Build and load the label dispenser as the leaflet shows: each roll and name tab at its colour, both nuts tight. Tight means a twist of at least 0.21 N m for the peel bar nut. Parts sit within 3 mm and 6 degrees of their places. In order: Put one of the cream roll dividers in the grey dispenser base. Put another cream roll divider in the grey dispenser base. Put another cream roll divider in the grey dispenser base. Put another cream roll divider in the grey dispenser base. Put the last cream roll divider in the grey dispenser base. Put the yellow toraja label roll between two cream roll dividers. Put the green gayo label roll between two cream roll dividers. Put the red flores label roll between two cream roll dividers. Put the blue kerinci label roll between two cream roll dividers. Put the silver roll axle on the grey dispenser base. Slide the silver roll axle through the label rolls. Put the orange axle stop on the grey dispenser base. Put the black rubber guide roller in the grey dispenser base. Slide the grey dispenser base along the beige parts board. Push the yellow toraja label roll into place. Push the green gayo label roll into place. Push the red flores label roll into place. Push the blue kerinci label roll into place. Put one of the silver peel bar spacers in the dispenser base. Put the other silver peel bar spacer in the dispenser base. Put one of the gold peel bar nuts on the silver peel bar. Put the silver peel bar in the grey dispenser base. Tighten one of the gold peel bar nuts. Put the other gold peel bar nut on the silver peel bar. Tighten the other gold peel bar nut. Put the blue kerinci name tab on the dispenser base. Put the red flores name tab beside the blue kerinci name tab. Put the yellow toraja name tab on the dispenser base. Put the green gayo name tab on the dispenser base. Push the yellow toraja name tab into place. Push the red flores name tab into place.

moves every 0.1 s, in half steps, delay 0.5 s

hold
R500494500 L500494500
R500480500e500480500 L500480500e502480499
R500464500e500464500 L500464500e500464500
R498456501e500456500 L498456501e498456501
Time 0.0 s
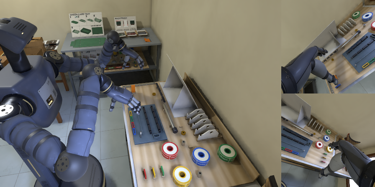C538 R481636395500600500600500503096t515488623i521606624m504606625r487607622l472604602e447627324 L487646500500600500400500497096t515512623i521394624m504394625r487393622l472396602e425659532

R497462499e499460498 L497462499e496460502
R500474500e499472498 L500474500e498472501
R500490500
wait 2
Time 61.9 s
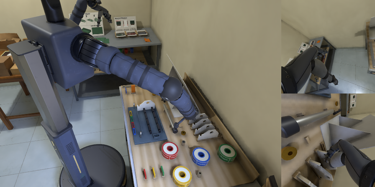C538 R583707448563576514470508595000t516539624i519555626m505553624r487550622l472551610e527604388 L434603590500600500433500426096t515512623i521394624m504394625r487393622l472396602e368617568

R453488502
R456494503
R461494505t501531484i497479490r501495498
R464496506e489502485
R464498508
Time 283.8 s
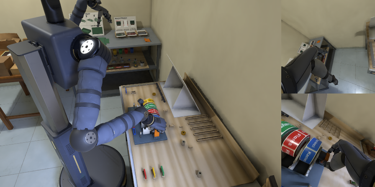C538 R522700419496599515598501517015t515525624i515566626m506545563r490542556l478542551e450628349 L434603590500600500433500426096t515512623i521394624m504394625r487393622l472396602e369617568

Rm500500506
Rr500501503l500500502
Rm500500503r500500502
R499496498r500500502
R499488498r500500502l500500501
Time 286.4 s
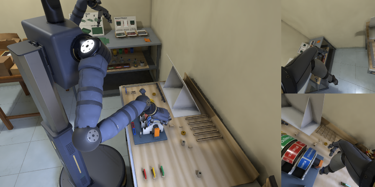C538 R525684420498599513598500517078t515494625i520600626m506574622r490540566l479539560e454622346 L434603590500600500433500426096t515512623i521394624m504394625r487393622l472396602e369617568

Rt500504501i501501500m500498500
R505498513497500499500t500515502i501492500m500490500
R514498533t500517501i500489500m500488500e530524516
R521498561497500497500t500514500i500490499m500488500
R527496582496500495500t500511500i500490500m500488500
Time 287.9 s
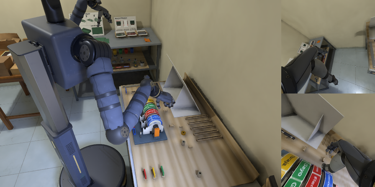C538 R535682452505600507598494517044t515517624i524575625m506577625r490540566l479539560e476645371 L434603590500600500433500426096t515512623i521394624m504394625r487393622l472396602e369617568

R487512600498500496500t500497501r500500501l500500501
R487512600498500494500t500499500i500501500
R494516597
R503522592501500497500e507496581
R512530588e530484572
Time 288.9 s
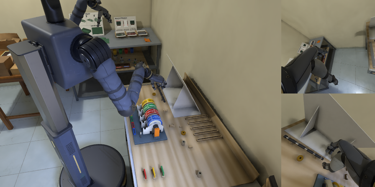C538 R531689507513599502598487517037t515521624i524573625m506573625r490540566l479539560e481659424 L434603590500600500433500426096t515512623i521394624m504394625r487393622l472396602e369617568

R503530523
R502524510
R502514504
hold
hold
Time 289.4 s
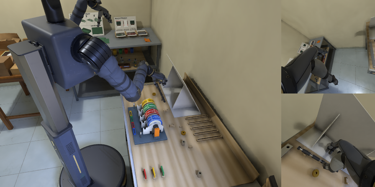C538 R536699529513599501597487518037t515521624i524573625m506573625r490540566l479539560e488652444 L434603590500600500433500426096t515512623i521394624m504394625r487393622l472396602e369617568

R499500498
hold
hold
hold
hold
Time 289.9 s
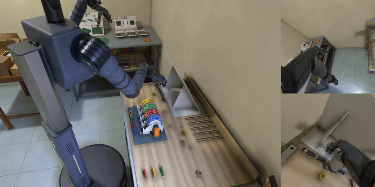C538 R536704532514599502597486518037t515521624i524573625m506573625r490540566l479539560e487651448 L434603590500600500433500426096t515512623i521394624m504394625r487393622l472396602e369617568

R498506501
R498514501
R500520500
R503524501
R502526504
R500524504
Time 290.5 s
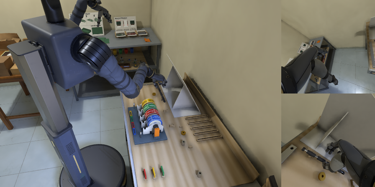C538 R536704532514599502597486518037t515521624i524573625m506573625r490540566l479539560e487651448 L434603590500600500433500426096t515512623i521394624m504394625r487393622l472396602e369617568

R499522503
R500520500
R501516497
R501510497
R500506500
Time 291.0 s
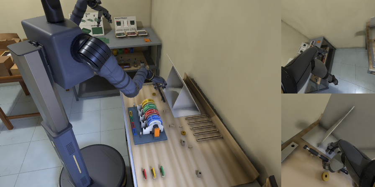C538 R536710533514599502597486518037t515521624i524573625m506573625r490540566l479539560e486650450 L434603590500600500433500426096t515512623i521394624m504394625r487393622l472396602e369617568

hold
hold
hold
Rt500505500i500495500m500495500
hold
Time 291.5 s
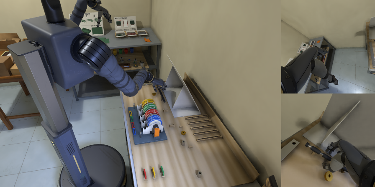C538 R537715533514599502597486518037t515521624i524573625m506573625r490540566l479539560e485650451 L434603590500600500433500426096t515512623i521394624m504394625r487393622l472396602e369617568

Ri500495500m500495500
Rt500504500i500495500m500495500
Ri500495500m500495500
Rt500503500i500495500m500495500
Rt500504500i500495500m500495500
Ri500495500m500495500
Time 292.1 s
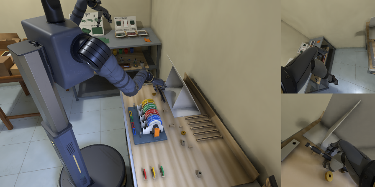C538 R536715533514599502597486518029t515525624i524569625m506569625r490540566l479539560e485650452 L434603590500600500433500426096t515512623i521394624m504394625r487393622l472396602e369617568

Rt500504500i500495500m500495500
Rt500504500i500495500m500495500
Rt500504500i500495500m500495500
Rt500502499i500498499m500498499
Rt500509497i499495498m500496497r500500498l500500498
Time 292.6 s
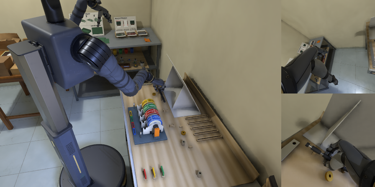C538 R536715533514599502597486518017t515530624i524561625m506561625r490540566l479539560e485650451 L434603590500600500433500426096t515512623i521394624m504394625r487393622l472396602e369617568

Rt501517495i498493497m500493496r500500497l501500497
Rt502518494i498492497m499492496r500500497
Rt502518494i498491497m499491496r500500497l501501497
Rr500500497
Ri498490497r500500497l500500498
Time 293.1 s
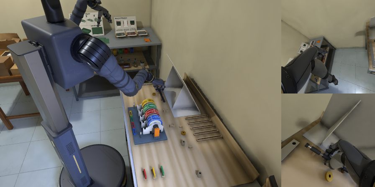C538 R537715533514599502597486518011t515531624i524557626m506557626r490540566l479539560e485650451 L434603590500600500433500426096t515512623i521394624m504394625r487393622l472396602e369617568

Rr500500497l500500498
R500496500
R500490500r500501497l500501498
R500486500
R500484500
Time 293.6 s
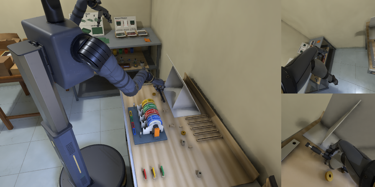C538 R536715533514599502597486518008t515534624i523557625m506557625r490540561l479540555e485650451 L434603590500600500433500426096t515512623i521394624m504394625r487393622l472396602e369617568

R499480498i499490496r500501499l500501498
R498474496e511502489
R496470500
R494472500i498491496r499501499
R496480500
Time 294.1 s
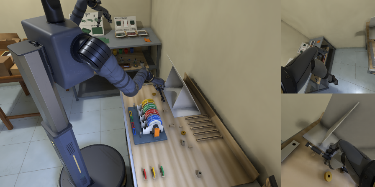C538 R536713533514599502597486518008t515534624i523557626m506557625r490541558l479541553e485650451 L434603590500600500433500426096t515512623i521394624m504394625r487393622l472396602e369617568

hold
hold
hold
R500498500
hold
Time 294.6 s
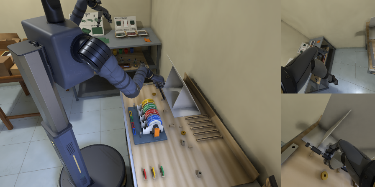C538 R535706533514599502597486518007t515534624i524556625m506557625r490542556l478542551e487651449 L434603590500600500433500426096t515512623i521394624m504394625r487393622l472396602e369617568

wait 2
R484492493500502496500
R467482488502502488500
R450470477502500484500
R438460471502500480500
R433458469504500477500
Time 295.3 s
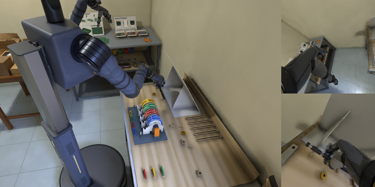C538 R536706533514599502597486518007t515534624i524556625m506557625r490542556l478542551e487651449 L434603590500600500433500426096t515512623i521394624m504394625r487393622l472396602e369617568

R434460471503500475500
R437466467501500476500e479516465
R441472461502502478500
R446478448502502480500
R451482438502500480500
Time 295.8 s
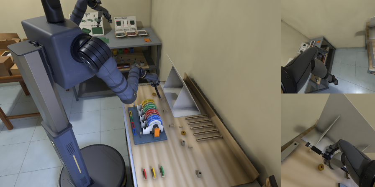C538 R525698528527596504595473517007t515534624i524556625m506557625r490542556l478542551e482655442 L434603590500600500433500426096t515512623i521394624m504394625r487393622l472396602e369617568

R454486430502500478500
R456486429502500478500e491506441
R457486431502502480500
R458486429502502480500m500493497r500501499
R459486431502502480500e469504439
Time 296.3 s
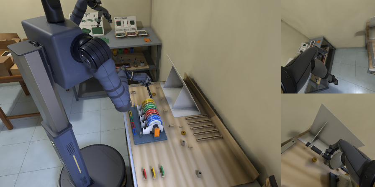C538 R509690517546588507587453515007t515534624i524556625m506557625r490542556l478542551e476660431 L434603590500600500433500426096t515512623i521394624m504394625r487393622l472396602e369617568

R463488431502500480500e452502435
R471498430502500480500t501509497i499495499e454498430
R482508423502502478500m499496498
R495518414502504478500i499494498m499493497e478486431
R507522402499508477500t501509497i498493498m497490496
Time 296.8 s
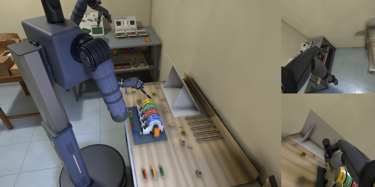C538 R498686498563577509576437513000t516543621i523552623m506550622r490543556l478542551e472662414 L434603590500600500433500426096t515512623i521394624m504394625r487393622l472396602e369617568

R515524390496516476500e479482439 L504494488
R514524391496518476500e466484449
R507528402495520478500 L500494489
R505530418494520481500t502510496i499492497m496486494e466494479
R510532444495520487500e459502495
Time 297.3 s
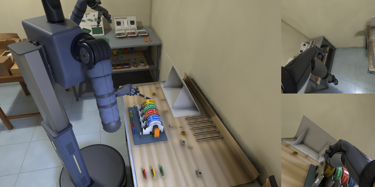C538 R492686482575564518563423513000t516544621i523552624m510557626r490543556l478542551e465660395 L434604591500600499433499426096t515512623i521394624m504394625r487393622l472396602e369617568

R513538464 L497498497
R518540475m496485493
R523538478496518502500
R522530480
R517522482
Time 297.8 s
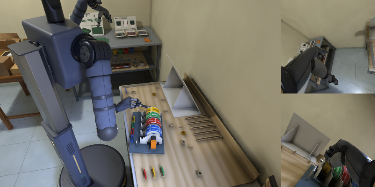C538 R495692461585549519548413511000t515545621i523551625m509559627r490543556l478542551e462655380 L435603590500600500433500426096t515512623i521394624m504394625r487393622l472396602e369617568

hold
hold
hold
hold
hold
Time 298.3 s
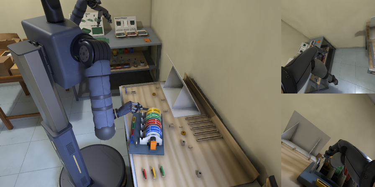C538 R497699460587546518545411511000t514546621i523550625m510562628r490543556l478542551e460656382 L434603590500600499433500426096t515512623i521394624m504394625r487393622l472396602e369617568

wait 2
R515512485
R514510486498514505500
R512508487
R510508487500514506500
R508506488500512506500
R508506488500512504500 L502498495
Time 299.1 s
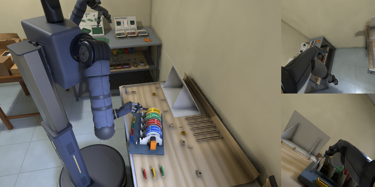C538 R497699460587546517545411512000t514546621i523550625m510563628r490543556l478542551e460656382 L434603590500600499433500426096t515512623i521394624m504394625r487393622l472396602e369617568

R507506491500512504500
R505506491500512504500
R503504492
R503504492500510504500
R503504492
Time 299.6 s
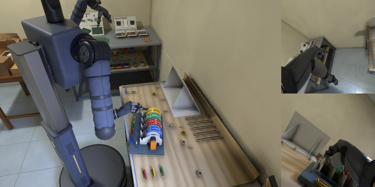C538 R497699461587546519544411512000t514546621i523550625m509562628r490543556l478542551e460656382 L434603590500600500433500426096t515512623i521394624m504394625r487393622l472396602e369617568

hold
hold
hold
hold
hold
hold
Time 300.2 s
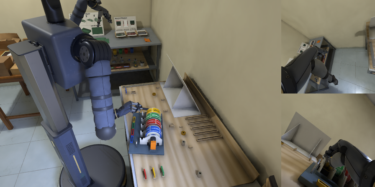C538 R497698461587546520544411513000t514546621i523550625m508561628r490543556l478542551e460656382 L434603590500600500433500426096t515512623i521394624m504394625r487393622l472396602e369617568

R501506493 B500500499
R502506495t502509497m498483493 L503498497 B500500497
R503506497499510503500 L508498494500502500500 B500500493
R501504497499508503500 L514498492 B500500488
R503504501500506504500 L520498492500504500500 B500500485
R503504503500506504500 L520498492 B500500482
R502506506500506504500 L516498491500504500500 B500500480
R500500496500500500500 L500498496500500500500 B500500500
R503498490500502500500 L490496497
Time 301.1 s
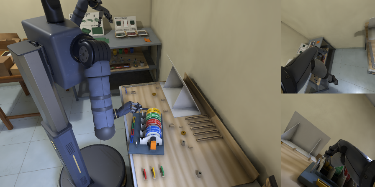C538 R497699460587545518544411512000t513548621i523550625m510561628r490543556l478542551e459656382 L437603589500600499431500427096t515512623i521394624m504394625r487393622l472396602e371617568

R501500497501506502500 L478496500502496499500
R500504500 L491498499
R502504495499508503500 L508500499500500500500
R503504492499508503500 L514502497
hold
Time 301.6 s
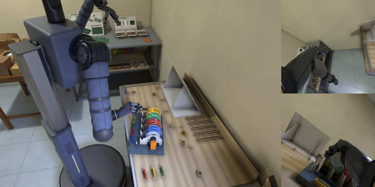C538 R497698460587545521543411514000t513548620i523550624m510560628r490543556l478542551e458656379 L445603588500600499428499431096t515512623i521394624m504394625r487393622l472396602e379617569

R501504491 L500498496500502500500
hold
hold
R500500500500500500500
hold
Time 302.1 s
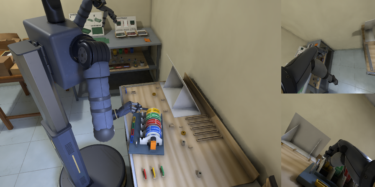C538 R497698460587545520543411513000t513548620i523550624m510559627r490543556l478542551e458656380 L444603588500600499429500430096t515512623i521394624m504394625r487393622l472396602e377617569

hold
Rt504508497
R501502497
hold
R499502498 B500500499
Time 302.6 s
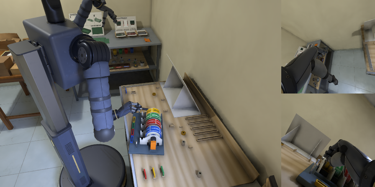C538 R496698460587544523542410514000t513548620i523550624m509558627r490543556l478542551e459656380 L444603587500600499428499431096t515512623i521394624m504394625r487393622l472396602e377617569

R500502500 L503498497 B500500497
R501502502499502503500 L507500495500502500500 B500500494
R499502503 L511500495 B500500490
R499504503 L513500495500502500500 B500500487
R500504504500502500500 L515498494500502500500 B500500485
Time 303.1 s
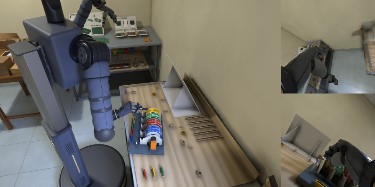C538 R496698460587544522542410513000t513548621i523550624m509558627r490543556l478542551e459656380 L444603587500600499428499431096t515512623i521394624m504394625r487393622l472396602e377617569

R500502506500502500500 L512498493500504500500 B500500483
R500502506499502503500t504507497i498493497m495484493 L511498491 B500500480
R501500493500502500500 L494498496500498500500 B500500505
R502500488499502498500 L479496502500494500500
R500500494500504500500 L470496506502494499500
